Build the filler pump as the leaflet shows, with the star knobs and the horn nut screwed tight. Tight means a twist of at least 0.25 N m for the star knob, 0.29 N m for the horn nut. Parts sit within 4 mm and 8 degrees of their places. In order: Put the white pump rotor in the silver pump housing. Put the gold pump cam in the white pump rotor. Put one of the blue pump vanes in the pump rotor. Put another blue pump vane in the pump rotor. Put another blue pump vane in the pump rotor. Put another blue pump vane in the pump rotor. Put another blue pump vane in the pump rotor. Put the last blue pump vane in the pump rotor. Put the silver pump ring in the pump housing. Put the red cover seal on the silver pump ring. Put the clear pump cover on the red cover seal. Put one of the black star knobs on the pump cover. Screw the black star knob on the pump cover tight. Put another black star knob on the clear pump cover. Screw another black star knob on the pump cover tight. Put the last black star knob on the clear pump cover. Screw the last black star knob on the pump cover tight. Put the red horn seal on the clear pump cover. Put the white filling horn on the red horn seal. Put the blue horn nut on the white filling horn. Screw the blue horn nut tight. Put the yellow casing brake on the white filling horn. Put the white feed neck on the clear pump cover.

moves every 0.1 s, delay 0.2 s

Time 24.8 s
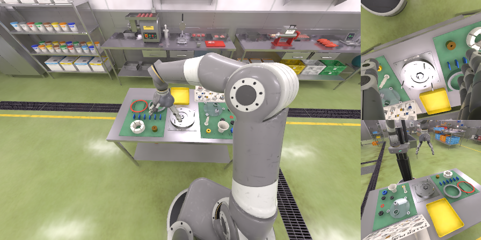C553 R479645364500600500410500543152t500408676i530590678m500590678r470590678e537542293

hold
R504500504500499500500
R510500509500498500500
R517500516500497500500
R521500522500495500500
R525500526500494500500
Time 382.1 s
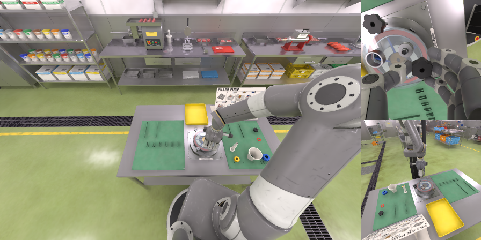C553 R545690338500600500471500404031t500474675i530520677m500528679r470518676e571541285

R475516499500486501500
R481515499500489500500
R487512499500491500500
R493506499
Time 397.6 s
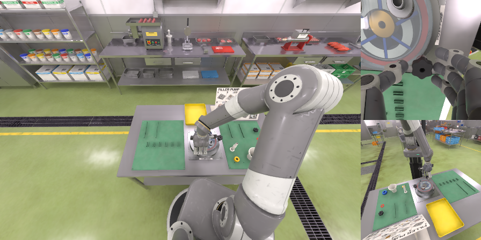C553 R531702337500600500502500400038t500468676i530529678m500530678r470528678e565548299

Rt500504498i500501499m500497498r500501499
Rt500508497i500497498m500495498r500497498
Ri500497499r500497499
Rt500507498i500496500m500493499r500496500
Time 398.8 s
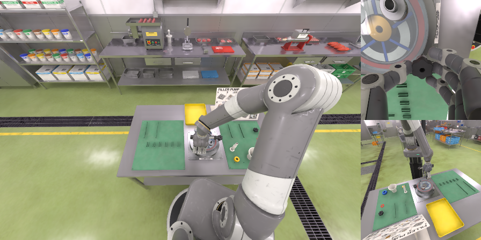C553 R531702337500600500480500402031t500474675i530521677m500529678r470521677e562547298

R500500499500546500500
R500500499500546500500
R500501499500545500500
R499501499500545500500
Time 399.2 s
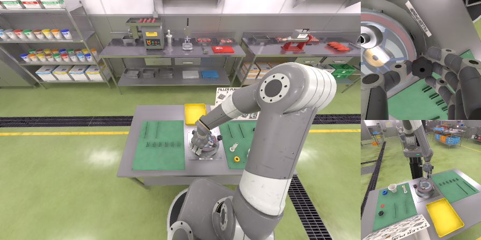C553 R532702337500600500423500437031t500474675i530520677m500529679r470520677e556545297

R499501499500546500500e480497498
R499501499500546500500
R498501499500545500500
R498501499500545500500
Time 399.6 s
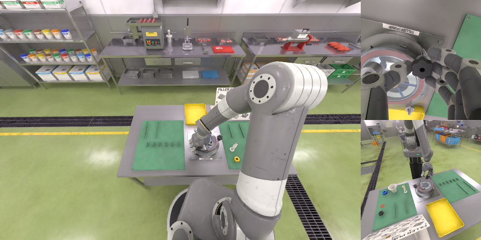C553 R532702336500600500400500501031t500474675i530520677m500529679r470520677e549544296

R498501500500545500500
R498501500500546500500
R498501500500546500500
R498501500500545500500
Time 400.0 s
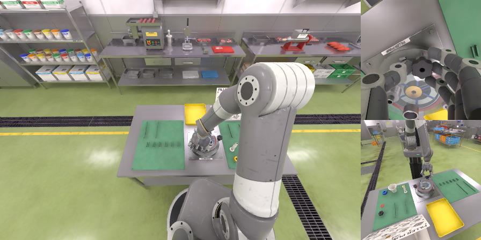C553 R532702335500600500424500565031t500474676i530520677m500529679r470520677e542543295

R498501501500545500500
R498501501500545500500
R499501501500546500500
R499501502500546500500
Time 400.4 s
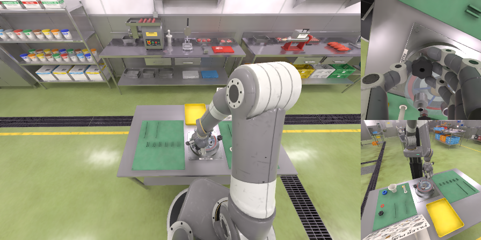C553 R531702335500600499484500599031t500474676i530520677m500529679r470520677e535543294

R499501502500545500500
R499501502500545499500
R499501502500546499500
R500500502500546500500
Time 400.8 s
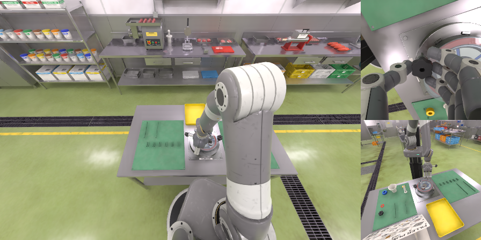C553 R530702335499600500551501586031t500474676i530520677m500529679r470520677e528544293

R500500502501545500500
R501501502501545500500
R501501502500545500500
R501501502500546500500
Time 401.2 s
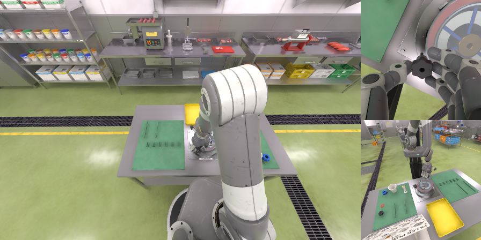C553 R529702335500600500594500534031t500474676i530520677m500529679r470520677e521545292

R501501501500546499500e475508496
R501501501500545499500
R501501501500545500500
R502501500500546500500
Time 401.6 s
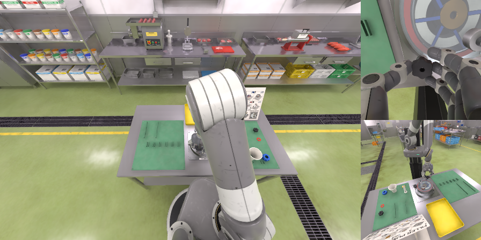C553 R530702336500600500594500465031t500474676i530520677m500529679r470520677e512548290

R502501500500546500500t500509497i500498500m500488497r500498500
R501501500500545500500
R501501500500544500500
R501501499500536500500
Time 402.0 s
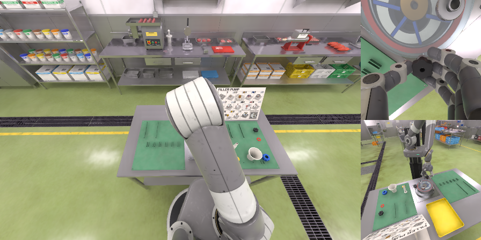C553 R530702337500600500556500417031t500475676i530520677m500529679r470520677e505550289

R500500499500525500500
R500501499500513500500
hold
R500500499500501500500
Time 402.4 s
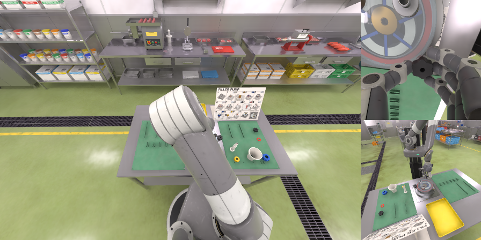C553 R531702337500600500504500400031t500475675i530518677m500529679r470518677e497554287

hold
Rt500508498i500501500r500501500
Rt500506498m500491498
Rt500502499i500501500m500497499r500501500
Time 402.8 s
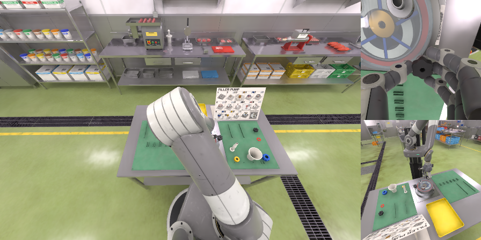C553 R531702337500600500502500400032t500473676i530519677m500530679r470519677e497554287

Rt500499500m500501500
Rt500498500i500502500m500502500r500502500
Rt500497500i500503500m500504500r500503500
Rt500496500i500505500m500505500r500505500
Rt500489500i500514501m500508500r500514501
Rt500492500i500513501m500504499r500513501
Rm500500499
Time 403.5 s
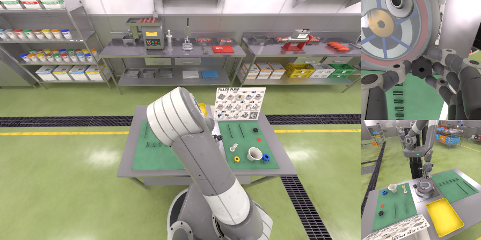C553 R531703337500600500502500400041t500470676i530523677m500534679r470523677e497554287

hold
Ri500502500r500502500
hold
hold
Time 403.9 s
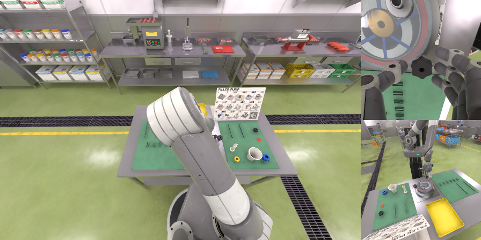C553 R531703337500600500502500400050t500463676i530535678m500536678r470535678e497554287

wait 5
R500500500500489500500
R500500500500476500500
R500500500500463500500
R500500499500453500500
R500499499500449500500
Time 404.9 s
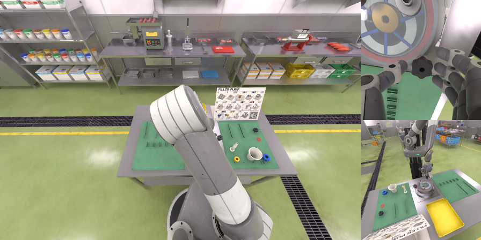C553 R531703337500600500527500404050t500463676i530535678m500536678r470535678e502552288

R500499500500449500500
R500500500500449500500
R499500500500448500500
R500500499500449500500
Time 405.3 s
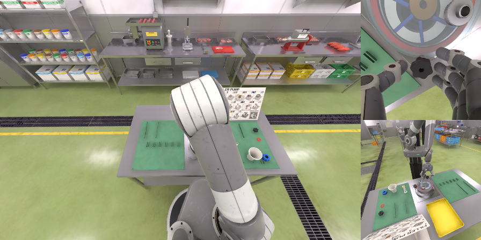C553 R530703337500600500587500450050t500463676i530535678m500536678r470535678e512548290

R500500499500449500500
R500500499499449500500
R500499500499449500500
R500499500500449501500
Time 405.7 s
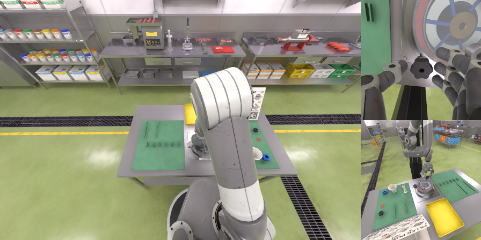C553 R530703336500600500598500518050t500463676i530535678m500536678r470535678e519546292

R501500499500449501500
R501500499500449500500
R501500500500449500500
R501500500500449500500
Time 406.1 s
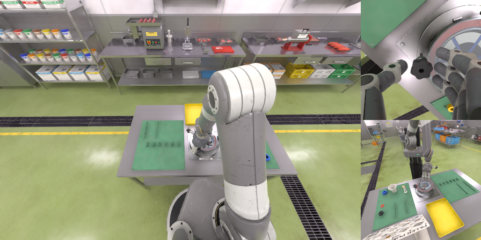C553 R530703335500600500548500588050t500463676i530535678m500536678r470535678e530544293

R501499500500449500500
R501499500499449500500
R501500499499449500500
R500501500500449500500
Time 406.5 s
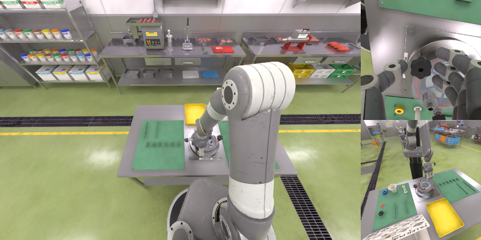C553 R531702335500600500471500596050t500463676i530535678m500536678r470535678e538543295

R501500500500449500500e514501503
R501500500500449500500
R500500500500448500500
R501500500499449500500
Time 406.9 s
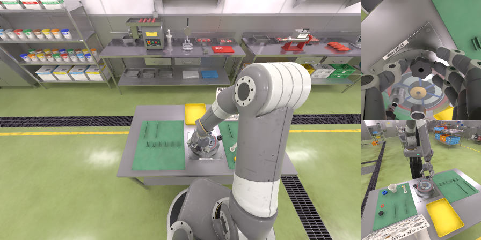C553 R532703335501600500411500546050t500463676i530535678m500536678r470535678e545544296

R501499500499449500500
R500500501500449501500
R500500501500449501500
R500500501500449500500
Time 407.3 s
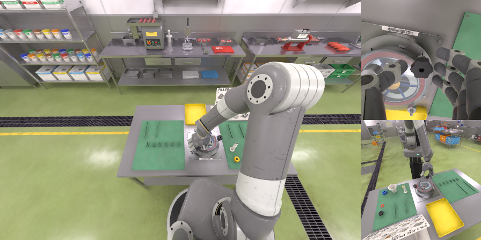C553 R532702336501600500405500468050t500463676i530535678m500536678r470535678e554545297

R500500501500449500500
R499500500500448500500e515504502
R500500500500451500500
R500500500500460500500
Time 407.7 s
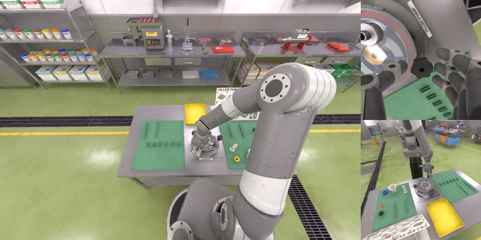C553 R532702337500600500456500410050t500463676i530535678m500536678r470535678e562547298

R500499500500471500500
R499499500500485500500
R499500500
R500500500500500500500
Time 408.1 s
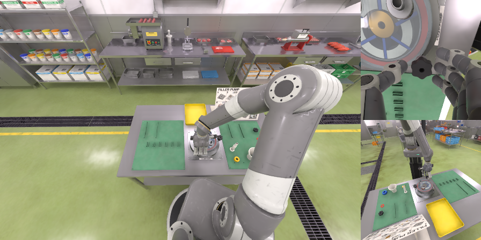C553 R531702337500600500510500400050t500463676i530535678m500536678r470535678e566549299

hold
hold
Rt500504500i500497500m500496500r500497500
Rt500512500i500489500m500488500r500489500
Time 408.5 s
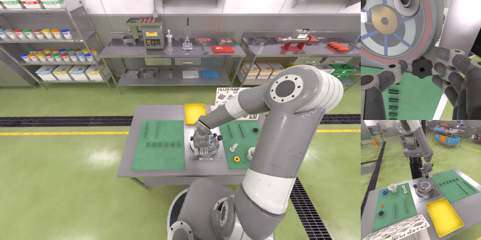C553 R531702337501600500511500401050t500463676i530535678m500536678r470535678e566549299

Rt500512500i500489500m500488500r500489500
Rt500501500i500500501m500499500r500500501
Rt500501499i500502500m500500499r500502500
Rt500505497i500500499m500497498r500500499
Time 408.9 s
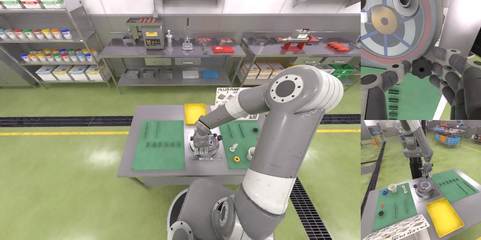C553 R531702337501600500511500401033t500472676i530526678m500528679r470526678e566549299

Rt500510496i500496498m500494498r500496498
R500500500
Rt500508498i500496499m500493498r500496499
hold
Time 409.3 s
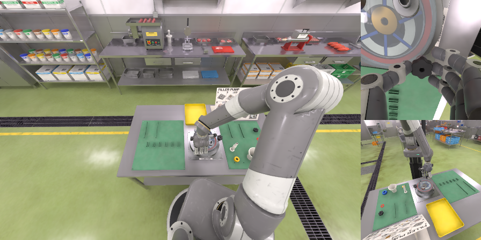C553 R531702337501600500511500401032t500474674i530526677m500529678r470526677e566549299

Ri500498500m500492498r500498500
Rt500508498r500498500
Ri500499500m500491498
Ri500499500
R500499499t500508498
Ri500499500r500499500
